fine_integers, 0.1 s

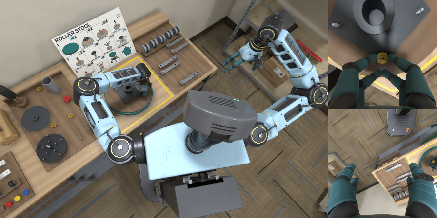R 376 -304 1192, 0 0 -100, 0 100 0, 112, tips 19 -66 131, 19 66 131, -19 66 131, -19 -66 131. L 469 123 846, 0 0 -100, 92 -39 0, 20, tips 19 18 131, 19 -18 131, -19 -7 127, -19 6 127. Base. Camera -24 165 1861, 33 -14 -93, -16 -98 9
37648,-30378,119171,4,-31394,-24,11170,1859,-6584,13116,1857,6569,13122,-1857,6569,13122,-1857,-6569,13122,46869,12325,84639,26184,17289,43,1989,1926,1783,13113,1857,-1826,13086,-1857,-732,12700,-1857,623,12712,0,0,0

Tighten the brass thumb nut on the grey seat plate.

37637,-30391,119163,3,-31406,-14,11170,1859,-6583,13117,1857,6567,13123,-1857,6567,13123,-1857,-6567,13123,45995,13178,84689,30422,7690,8,526,1900,760,12771,1857,-386,12558,-1857,-494,12611,-1857,359,12590,17,6,-4
